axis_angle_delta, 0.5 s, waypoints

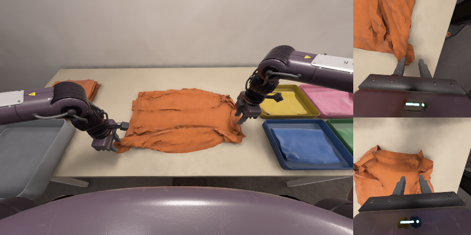R 460 -301 113, 0 0 -100, -100 0 0, 36. L 343 255 85, 0 0 -100, -100 0 0, 35. Base. Head 0 55. Camera 126 -14 602, 57 1 -82, 0 -100 -1

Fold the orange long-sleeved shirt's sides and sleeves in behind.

right position: 0.0 0.0 -0.1
left position: 0.1 0.4 -3.1; rotation: 0.89 0.46 -0.06 0.2; gripper: 3.0
base: 0.0 0.0 0.0
